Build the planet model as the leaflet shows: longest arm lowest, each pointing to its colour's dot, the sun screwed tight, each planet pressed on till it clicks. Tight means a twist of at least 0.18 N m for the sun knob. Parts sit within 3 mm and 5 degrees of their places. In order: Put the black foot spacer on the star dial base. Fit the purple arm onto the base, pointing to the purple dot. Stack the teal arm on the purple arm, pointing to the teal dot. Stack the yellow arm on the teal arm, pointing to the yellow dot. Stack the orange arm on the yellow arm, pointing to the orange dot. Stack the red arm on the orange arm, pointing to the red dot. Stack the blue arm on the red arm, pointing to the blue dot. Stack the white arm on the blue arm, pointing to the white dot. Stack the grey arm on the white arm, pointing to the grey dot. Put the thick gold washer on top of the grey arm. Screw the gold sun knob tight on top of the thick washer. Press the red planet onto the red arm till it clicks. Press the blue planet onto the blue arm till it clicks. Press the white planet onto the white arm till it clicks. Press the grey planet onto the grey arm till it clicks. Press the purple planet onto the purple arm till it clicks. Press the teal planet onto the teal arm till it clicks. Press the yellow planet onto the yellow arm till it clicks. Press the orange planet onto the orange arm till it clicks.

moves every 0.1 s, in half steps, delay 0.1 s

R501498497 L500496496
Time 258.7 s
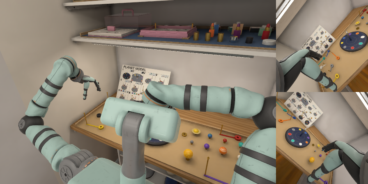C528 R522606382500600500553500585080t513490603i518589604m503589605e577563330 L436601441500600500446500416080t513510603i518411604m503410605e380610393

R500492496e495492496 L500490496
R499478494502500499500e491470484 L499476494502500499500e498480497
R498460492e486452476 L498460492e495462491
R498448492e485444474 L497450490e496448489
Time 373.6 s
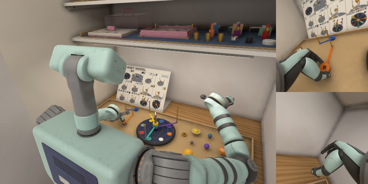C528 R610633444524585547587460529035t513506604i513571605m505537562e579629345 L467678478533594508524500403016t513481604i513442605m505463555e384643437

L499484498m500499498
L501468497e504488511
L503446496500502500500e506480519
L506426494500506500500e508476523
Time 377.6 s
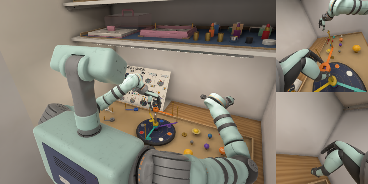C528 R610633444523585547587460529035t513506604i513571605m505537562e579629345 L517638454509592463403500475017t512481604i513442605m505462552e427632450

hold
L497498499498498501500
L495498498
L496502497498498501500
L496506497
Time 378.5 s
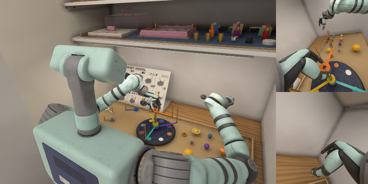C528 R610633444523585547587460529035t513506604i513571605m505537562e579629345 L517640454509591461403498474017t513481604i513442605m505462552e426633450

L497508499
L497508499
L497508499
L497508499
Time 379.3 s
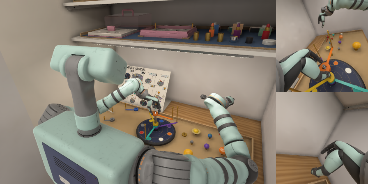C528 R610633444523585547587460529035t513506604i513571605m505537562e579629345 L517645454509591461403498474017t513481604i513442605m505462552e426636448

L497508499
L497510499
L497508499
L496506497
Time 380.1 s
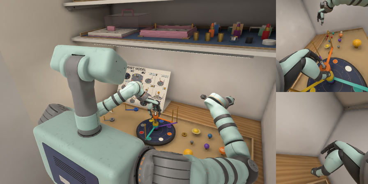C528 R610633444523585547587460529035t513506604i513571605m505537562e579629345 L517650454509591461403498474016t513481604i513441605m505462552e425639446

L497508499
L496508497
L496508497
L497508499
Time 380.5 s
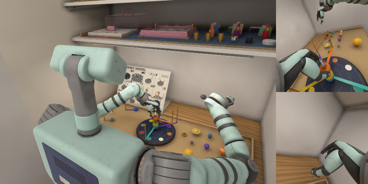C528 R610633444523585547587460529035t513506604i513571605m505537562e579629345 L517653454509591461403498474016t513481604i513441605m505462552e425640446

L497510499
L497510499
L497508499
L496508497
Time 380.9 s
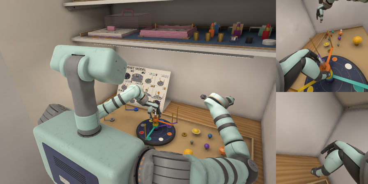C528 R610633444523585547587460529035t513506604i513571605m505537562e579629345 L517655454509591460403498474016t513481604i513441605m505462552e425641445

L496508497
L497508499
L497508499
L497508499
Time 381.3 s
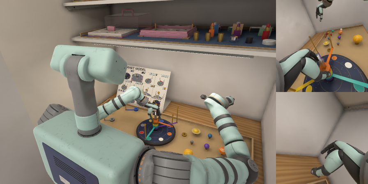C528 R610633444523585547587460529035t513506604i513571605m505537562e579629345 L517658454509591461403498474016t513481604i513441605m505462552e424642444

L497506499
L496504497
L496502497
L497500499
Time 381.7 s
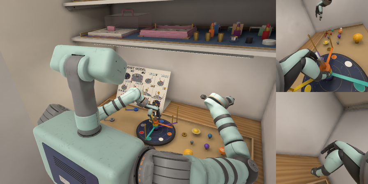C528 R610633444523585547587460529035t513506604i513571605m505537562e579629345 L517660454509591461403498474016t513481604i513441605m505462552e424643443

hold
hold
Lt504471490i504529488
Lt501488497i501512497
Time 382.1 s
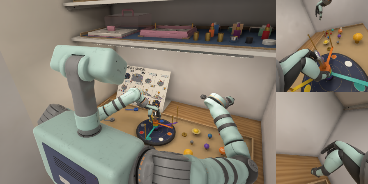C528 R610633444523585547587460529035t513506604i513571605m505537562e579629345 L517660454509591461403498474016t513481604i513441605m505462552e424643443

Lt500501500i499500500
Lt500501500i499499500
Lt500502500i500499500
Lt500502500i500498500
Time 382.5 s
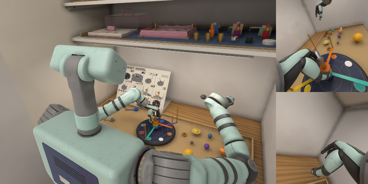C528 R610633444523585548587460529035t513506604i513571605m505537562e579629345 L517660454509591461403498474020t513483604i513439606m505462552e424643443

Lt500505500i500496500m500500501
Lt500509500i500489500m500501504
Lm500502506
Li500495500m500502506
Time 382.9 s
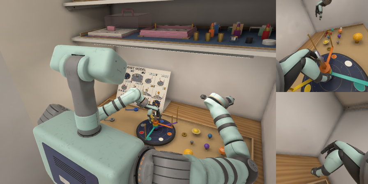C528 R610633444523585547587460529035t513506604i513571605m505537562e579629345 L517660454509591461403498474029t513489605i513432606m505463555e424643443

Lt500502500m500500506
hold
Lm500499503
hold
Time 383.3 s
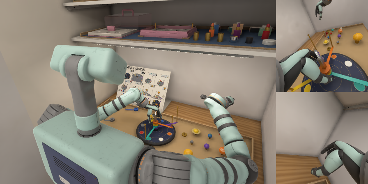C528 R610633444523585547587460529035t513506604i513571605m505537562e579629345 L517660454509591461403498474033t513492604i513429606m505463561e424643443

hold
L497488499
L497478502
L496460505
L497440506
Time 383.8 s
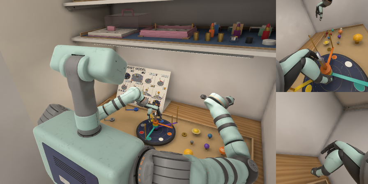C528 R610633444523585547587460529035t513506604i513571605m505537562e579629345 L516658455509592461404498474033t513492604i513429606m505463562e424642444

L497432506
L495430503
L497438502
L498450501
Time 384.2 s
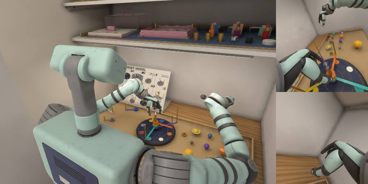C528 R610633444523585547587460529035t513506604i513571605m505537562e579629345 L516645456509592461404498474033t513492604i513429606m505463562e425634449

L497464499
L499476498
L499486498
Le507504496
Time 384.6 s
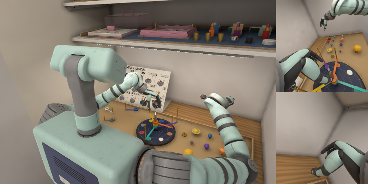C528 R610633444523585547587460529035t513506604i513571605m505537562e579629345 L516637456509591461404498474033t513492604i513429606m505463562e426629452

hold
hold
R501498497498502501500t500502500i500499500 L493496504500494500500
R503498496499502503500 L485492511500488500500
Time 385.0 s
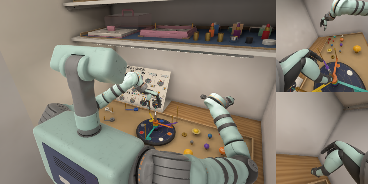C528 R610633444523585547587460529035t513506604i513571605m505537562e579629345 L516636456509591461403498474033t513492604i513429606m505463562e426630451

R506500494498502505500 L477486520502480499500
R513502490497504506500 L467484527502470499500
R515502489497506506500 L463484532502466499500
R515504489497506506500 L464486534502466499500
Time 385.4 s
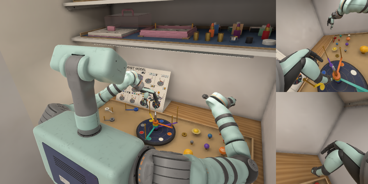C528 R612634443521587545589464528033t513508604i513570605m505537562e579628345 L512634461515592463409498459033t513492604i513429606m505463562e420629452

R515506489497504506500 L466488533502466499500
R516506491497504506500 L467490532503466501500
R516506491497506506500 L470492533501466502500
R516508488497506506500 L472494532501468502500e482500501
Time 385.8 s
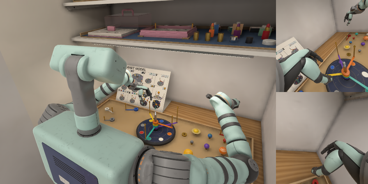C528 R616636441518589542592469526033t513508604i513570605m505537562e579628345 L504632469525592470423500436033t513492604i513429606m505463562e412628453

R515508489497506506500 L472494532503468501500
R515510489498506508500 L475496533503466501500
R515510489499504507500 L476496532501466502500
R515514489498504505500 L476496532501466502500
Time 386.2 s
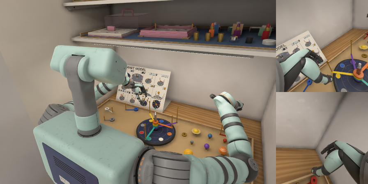C528 R620639439515591540594475522033t513508604i513570605m505537562e579628345 L499631477531593478442500419033t513492604i513429606m505463562e407627454

R515514489497506506500 L478498531503466501500
R513514490498506508500 L480500530501468502500
R514516492499504507500 L481502531501468502500
R514518492498504505500 L484504532501466502500
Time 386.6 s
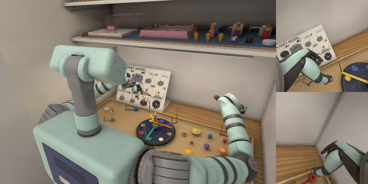C528 R623643437511592538596481519033t513508604i513570605m505537562e579628345 L494632485534593486465500407033t513492604i513429606m505463562e405625454

R513520490497506506500 L484506532501466502500
R513520490498506508500 L485508531501466502500
R511522491499506507500 L487510530501466502500
R509524492499506507500 L487510530501466502500
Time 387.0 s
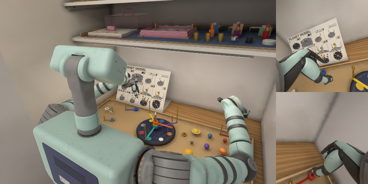C528 R626648435507593536598486515033t513508604i513570605m505537562e579628346 L491634493536593496490499401033t513492604i513429606m505463562e406624455

R509524492499504507500 L485512531501466502500
R508526493499504507500 L486516533500468500500
R505528493498504505500e498498505 L488518532500468500500
R505526493498504505500 L490520531501466502500
